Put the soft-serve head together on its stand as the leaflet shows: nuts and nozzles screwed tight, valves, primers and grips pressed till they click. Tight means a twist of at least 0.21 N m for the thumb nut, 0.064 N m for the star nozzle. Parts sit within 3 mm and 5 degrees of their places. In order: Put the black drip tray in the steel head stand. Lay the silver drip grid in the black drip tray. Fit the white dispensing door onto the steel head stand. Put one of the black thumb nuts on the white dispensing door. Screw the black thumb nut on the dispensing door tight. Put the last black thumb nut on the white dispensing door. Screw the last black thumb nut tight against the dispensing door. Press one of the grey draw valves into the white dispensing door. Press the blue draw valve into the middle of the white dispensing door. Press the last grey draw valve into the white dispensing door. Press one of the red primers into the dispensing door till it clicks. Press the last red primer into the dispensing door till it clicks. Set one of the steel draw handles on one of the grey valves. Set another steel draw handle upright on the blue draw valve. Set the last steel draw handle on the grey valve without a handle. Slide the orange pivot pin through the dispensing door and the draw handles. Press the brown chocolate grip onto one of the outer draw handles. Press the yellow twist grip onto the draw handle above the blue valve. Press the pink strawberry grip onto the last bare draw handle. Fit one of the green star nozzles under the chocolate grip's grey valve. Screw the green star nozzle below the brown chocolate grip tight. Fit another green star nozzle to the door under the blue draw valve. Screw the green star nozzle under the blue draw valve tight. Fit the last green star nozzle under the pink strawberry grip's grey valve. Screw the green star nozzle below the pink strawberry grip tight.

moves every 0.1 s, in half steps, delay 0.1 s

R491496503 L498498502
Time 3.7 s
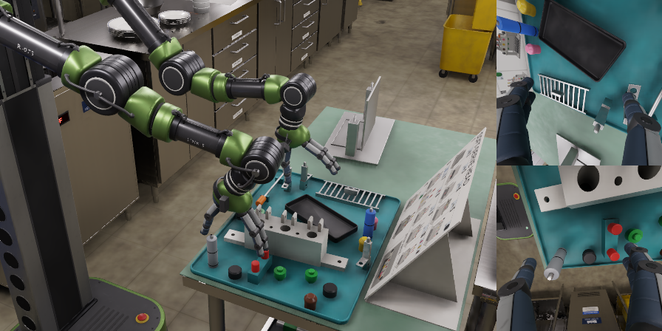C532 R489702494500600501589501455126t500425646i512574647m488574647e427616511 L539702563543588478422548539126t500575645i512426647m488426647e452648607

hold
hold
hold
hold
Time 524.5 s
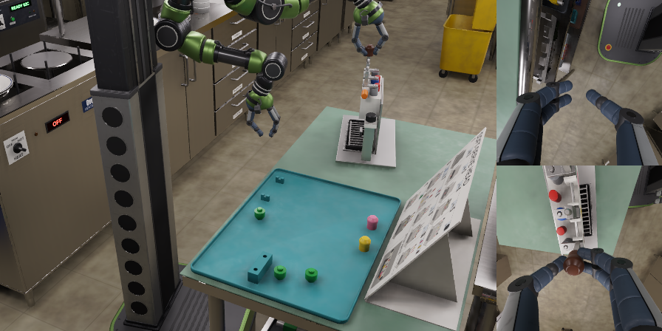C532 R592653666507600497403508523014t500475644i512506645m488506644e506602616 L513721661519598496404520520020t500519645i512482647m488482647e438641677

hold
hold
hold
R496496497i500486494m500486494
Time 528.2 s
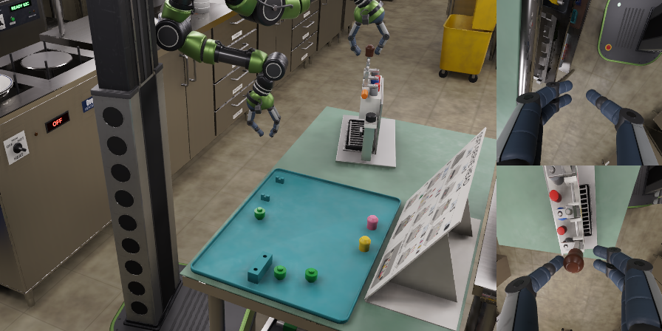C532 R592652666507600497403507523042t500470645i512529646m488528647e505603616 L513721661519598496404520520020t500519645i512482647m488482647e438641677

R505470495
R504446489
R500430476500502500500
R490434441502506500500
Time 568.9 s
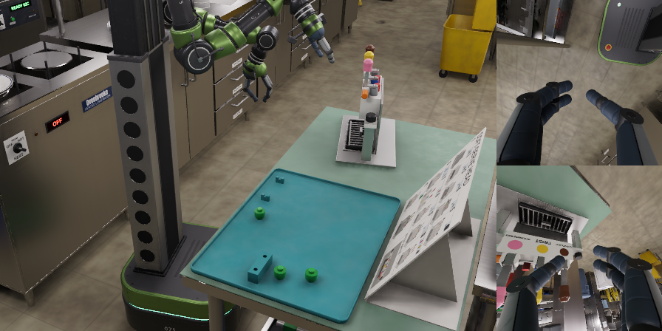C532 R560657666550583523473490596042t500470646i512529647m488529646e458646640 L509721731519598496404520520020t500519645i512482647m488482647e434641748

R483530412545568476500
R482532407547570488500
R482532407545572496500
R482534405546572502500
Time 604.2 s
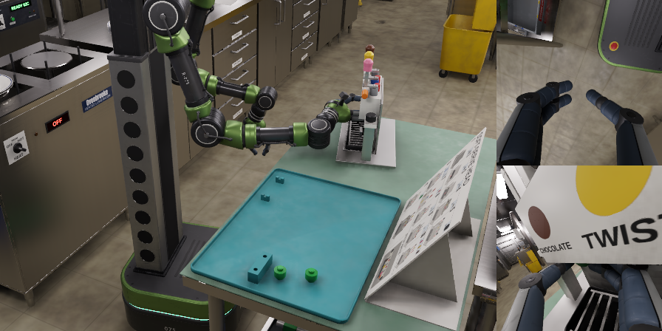C532 R598698665592493539539529413020t500485645i512524646m488520645e467702632 L509780731519598496404520520020t500519645i512482647m488482647e434699748

R498500502
R498504502
R498506502
R496508501
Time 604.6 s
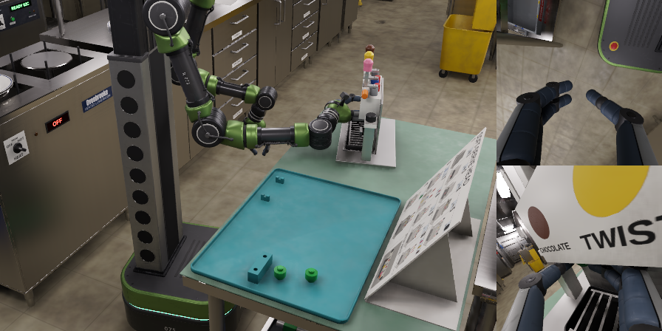C532 R598698665591493540540529413020t500485645i512524646m488520645e467702632 L509780731519598496404520520020t500519645i512482647m488482647e434699748

hold
hold
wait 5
R492504497499506504500t500503499i500495499
R487500494497510506500t500501500i500499500
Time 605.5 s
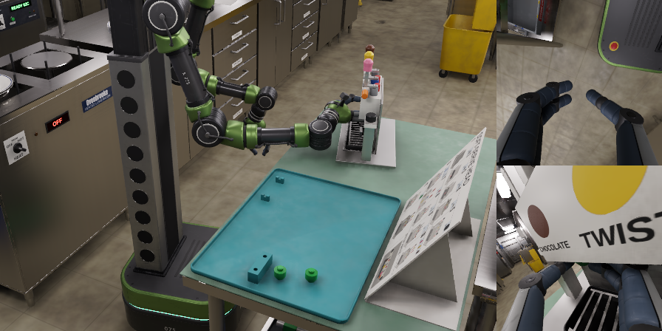C532 R598698665591493540540529413020t500485645i512524646m488520645e468702632 L509780731519598496404520520020t500519645i512482647m488482647e434699748

R479498490493510503500t500499500i500502500m500502500
R471496491490506498500t500498500i500503500m500503500
R467496494487500494500t500496499i500504499m500505500
R467496502485494493500t500489500i500506500m500507501
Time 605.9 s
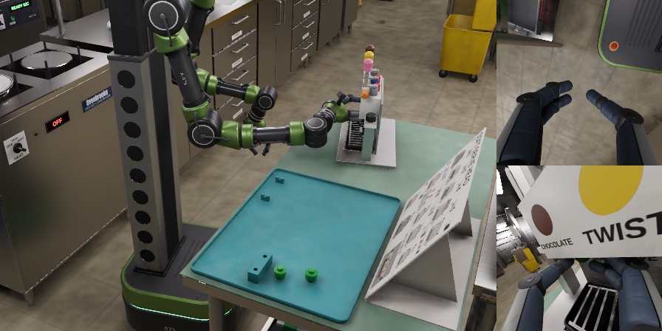C532 R595698664593496536536527411023t500484646i512525646m488522645e463703632 L509780731519598496404520520020t500519645i512482647m488482647e434699748

R470498511483492493500i500503500m500504501
R475500516485490493500t500492501i500500501m500501501
R481500513489492496500t500496500i500497500
Rm500500501
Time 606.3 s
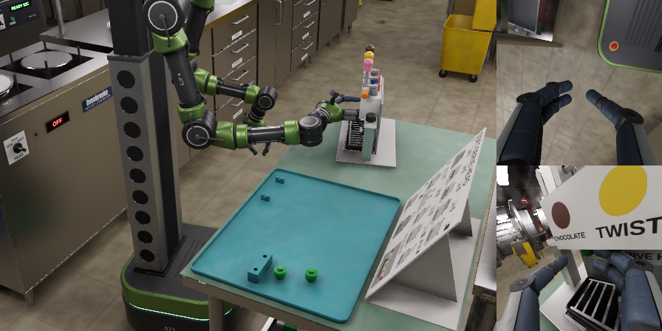C532 R590698665592495540540517410038t500474646i512530646m488527646e460704632 L509780731519598496404520520020t500519645i512482647m488482647e434699748

hold
hold
Rm500500499
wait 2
R499498506t500497500i500503500m500503500
R500496510
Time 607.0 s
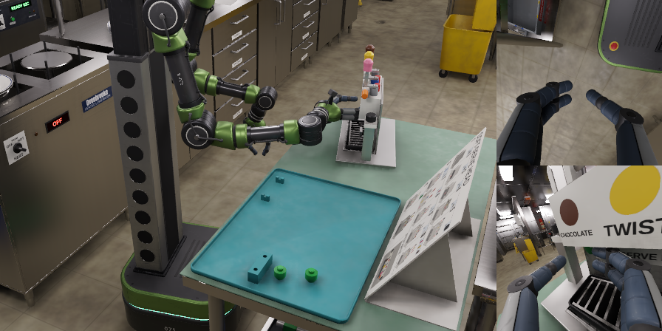C532 R589698666591496542542514410038t500472646i512527646m488527646e459704632 L509780731519598496404520520020t500519645i512482647m488482647e434699748

R506496511
R515496509
R520498504
R524498502i500501501
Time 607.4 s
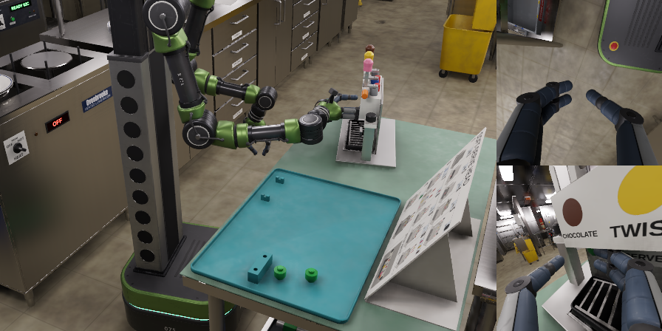C532 R590698668591496542542514410043t500469646i512529646m488529646e460704632 L509780731519598496404520520020t500519645i512482647m488482647e434699748

R532498504
R538498503i500504503
R536498494
R518498481
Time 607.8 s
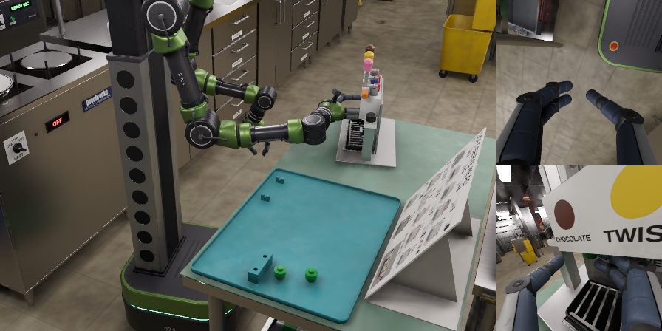C532 R593698667591495541541515410045t500469646i512533646m488529646e464703632 L509779731519598496404520520020t500519645i512482647m488482647e434699747

R489498480i500496501
R468496488i500497500
R458498509
R462502522i500499499
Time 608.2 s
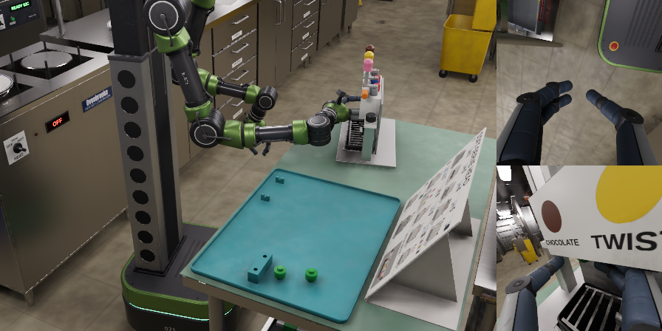C532 R594698665591496542542514410044t500469646i512531648m488529646e465703632 L509780731519598496404520520020t500519645i512482647m488482647e434699748

R482500523
R501500516
R517498507
R524498504
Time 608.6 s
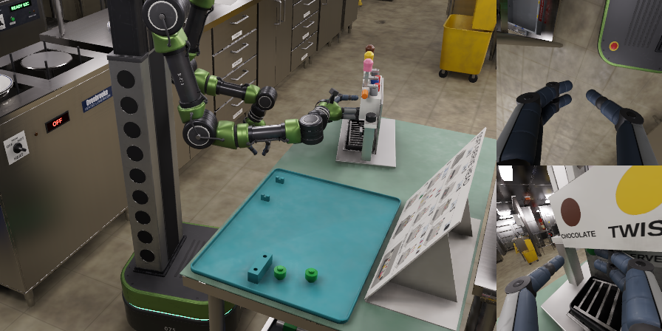C532 R590698667591496542542514410044t500469646i512531646m488529646e461704632 L509780731519598496404520520020t500519645i512482647m488482647e434699748

R530498503
R530498501i500496500
R522500490498498500500i500494500
R510500479i500492500
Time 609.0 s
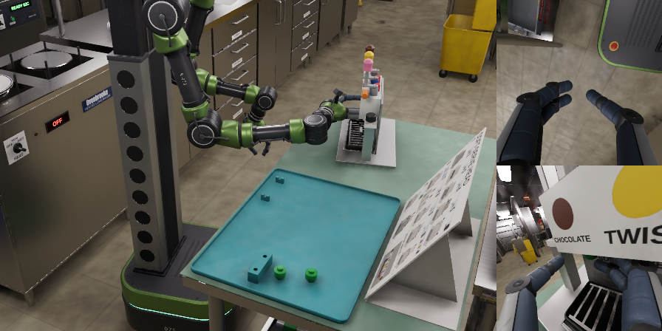C532 R594698667591496541541514410046t500469646i512535647m488529646e465703632 L509780731519598496404520520020t500519645i512482647m488482647e434699747

R488500477i500492500
R468496488
R460496507i500501500
R464496522
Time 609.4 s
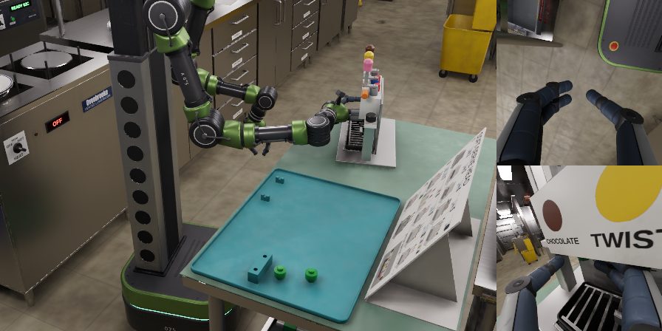C532 R594698664591496542542514410042t500469646i512527647m488529646e465703631 L509780731519598496404520520020t500519645i512482647m488482647e434699748

R484496523
R501498516
R517498507
R524498502
